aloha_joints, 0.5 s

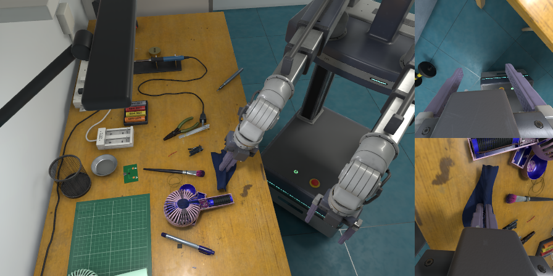R joints -9 89 103 -17 -81 -25, 681 -136 787, 20 -27 -94, 55 -77 33, 3. L joints 0 91 122 0 -90 0, 663 170 773, 0 0 -100, 0 -100 0, 80. Torso joints 522. Camera 1103 146 1559, -48 -39 -78, -63 78 -1
[-0.001, 0.091, 0.122, -0.001, -1.572, 0.001, 1.00, -0.165, 0.089, 0.103, -0.304, -1.421, -0.436, 0.04, 0.522]

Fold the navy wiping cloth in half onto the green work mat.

[0.000, 0.091, 0.122, 0.000, -1.571, 0.001, 1.00, -0.228, 0.072, 0.085, -0.577, -1.214, -0.496, 0.00, 0.523]
